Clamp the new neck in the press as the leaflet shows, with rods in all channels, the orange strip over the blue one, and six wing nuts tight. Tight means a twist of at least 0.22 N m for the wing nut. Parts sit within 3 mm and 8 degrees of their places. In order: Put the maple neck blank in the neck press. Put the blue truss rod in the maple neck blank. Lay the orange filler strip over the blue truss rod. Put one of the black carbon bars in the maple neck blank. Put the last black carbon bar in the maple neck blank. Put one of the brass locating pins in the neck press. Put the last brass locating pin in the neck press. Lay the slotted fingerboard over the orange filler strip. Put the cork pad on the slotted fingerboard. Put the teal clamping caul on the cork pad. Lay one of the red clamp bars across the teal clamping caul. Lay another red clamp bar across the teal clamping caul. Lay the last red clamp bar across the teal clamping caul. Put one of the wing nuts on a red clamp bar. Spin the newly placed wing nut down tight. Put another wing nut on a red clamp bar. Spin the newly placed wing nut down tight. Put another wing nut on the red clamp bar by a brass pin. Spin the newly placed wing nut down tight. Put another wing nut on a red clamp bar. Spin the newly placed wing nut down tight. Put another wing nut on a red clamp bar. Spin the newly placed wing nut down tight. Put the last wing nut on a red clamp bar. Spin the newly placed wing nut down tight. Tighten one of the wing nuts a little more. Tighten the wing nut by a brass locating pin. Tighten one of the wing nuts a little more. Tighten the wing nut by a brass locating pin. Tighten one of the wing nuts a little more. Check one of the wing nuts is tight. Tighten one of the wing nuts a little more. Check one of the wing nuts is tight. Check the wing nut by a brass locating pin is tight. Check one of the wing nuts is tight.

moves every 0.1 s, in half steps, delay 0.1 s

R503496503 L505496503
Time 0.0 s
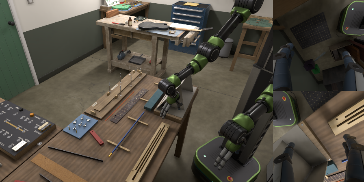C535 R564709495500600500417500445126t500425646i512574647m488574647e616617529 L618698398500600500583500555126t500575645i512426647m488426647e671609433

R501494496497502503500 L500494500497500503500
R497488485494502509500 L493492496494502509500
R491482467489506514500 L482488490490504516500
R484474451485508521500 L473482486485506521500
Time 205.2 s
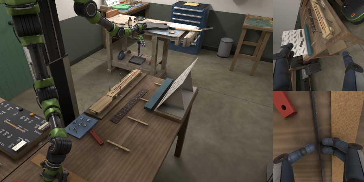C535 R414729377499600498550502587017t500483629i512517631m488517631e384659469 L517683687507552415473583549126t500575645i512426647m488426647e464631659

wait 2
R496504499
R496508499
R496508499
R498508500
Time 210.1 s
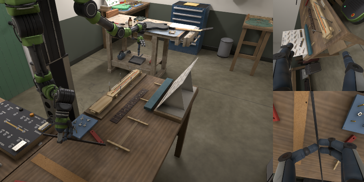C535 R417695425500600499515501599000t500491628i512508630m488508630e366668503 L517683687507552415473583549126t500575645i512426647m488426647e464631659

R507494623502468498500
R511494622502468498500
R514494620502468500500
R516496620502468500500
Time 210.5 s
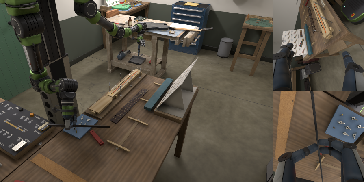C535 R419693445500600499497501600000t500491628i512508630m488508630e354666513 L517683687507552415473583549126t500575645i512426647m488426647e464631659

R519496621502468500500
R523496622502468498500
R528498621502466498500
R530498620502466498500
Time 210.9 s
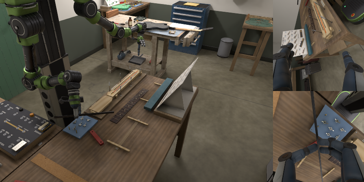C535 R423692466500600499478501598000t500491628i512508630m488508630e342664512 L517683687507552415473583549126t500575645i512426647m488426647e464632659

R532498618502466498500
R532498618502466498500
R536498619502466500500
R539500618504466501500
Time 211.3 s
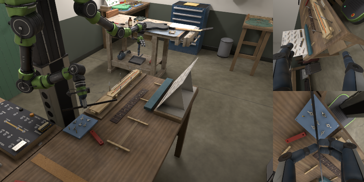C535 R428692486500600499460501592000t500491628i512508630m488508630e339664504 L517683687507552415473583549126t500575645i512426647m488426647e464632659

R541500618504466501500
R543498617504466499500
R543500617502466498500
R544500615502466498500
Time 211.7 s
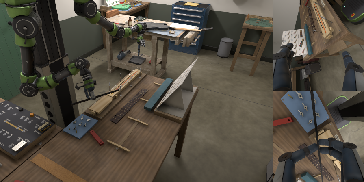C535 R435692505500600499442500582000t500491628i512508630m488508630e346665498 L517683687507552415473583549126t500575645i512426647m488426647e464632659

R546502615502468500500
R548502614502470500500
R551502616502474500500
R553498617502478498500
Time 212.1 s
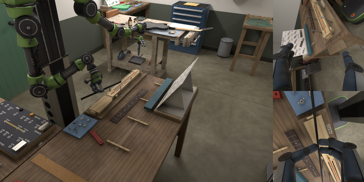C535 R442692524500600499428500570000t500491628i512508630m488508630e358667499 L517683687507552415473583549126t500575645i512426647m488426647e464632658

R553498617502482498500
R552498614502484498500
R552500612502484500500
R553500611502482500500
